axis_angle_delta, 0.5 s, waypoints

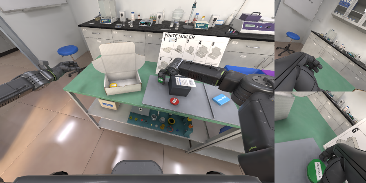R 650 -178 822, 0 1 -100, 98 18 0, 71, tips 12 -3 104, 17 81 106, 3 81 105, -11 81 102, -24 82 89. L 611 363 967, 59 -75 -29, -79 -62 2, 53, tips 13 -6 104, 18 -72 105, 3 -72 105, -10 -72 102, -23 -74 92. Base. Head 0 48. Camera 133 1 1273, 67 0 -75, 0 -100 0

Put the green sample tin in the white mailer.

right position: 0.0 0.0 -0.2; gripper: 6.1; thumb: 0.0 0.5 0.0; index: 0.0 -0.4 0.0; middle: 0.0 -0.5 0.0; ring: 0.0 -0.5 0.0; little: 0.0 -0.4 0.2
left position: 0.0 0.0 0.0; gripper: 5.3; thumb: 0.0 0.0 0.0; middle: 0.0 0.0 0.0; ring: 0.0 0.0 0.0; little: 0.0 0.0 0.0
base: 0.0 0.0 0.0
head: -0.1 0.0
